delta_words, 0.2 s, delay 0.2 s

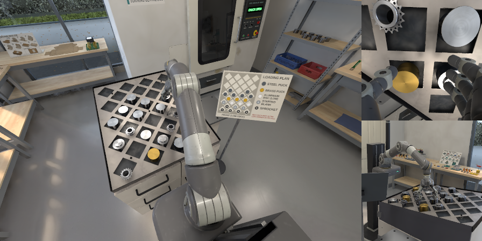R -63 667 848, -4 99 15, -94 -8 33, 96, tips 0 -60 176, 30 58 178, 0 59 178, -30 59 178. Base. Head -27 48. Camera 798, 0 74 67, 100 0 0

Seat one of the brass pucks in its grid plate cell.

R right 58 down 9 away 38 tipaway 2 cw 4 open 1t500499500i500500500m500500500r500500500 B500500500
